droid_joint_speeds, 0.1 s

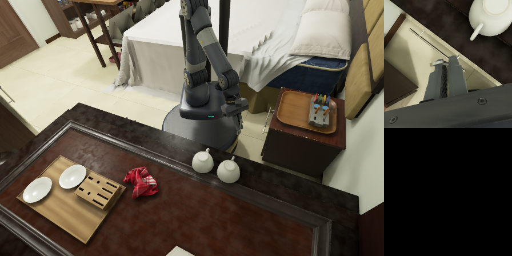R joints -35 10 116 -6 24 9, 393 222 285, 43 25 -87, 51 -86 1, 6. Torso joints 165. Base. Camera 1013 107 996, -65 -11 -75, -8 99 -8

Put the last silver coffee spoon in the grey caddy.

[-0.82, 0.29, -0.19, -0.67, -0.01, 1.05, 0.94, 0.000, 0.000, 0.000, 0.00]
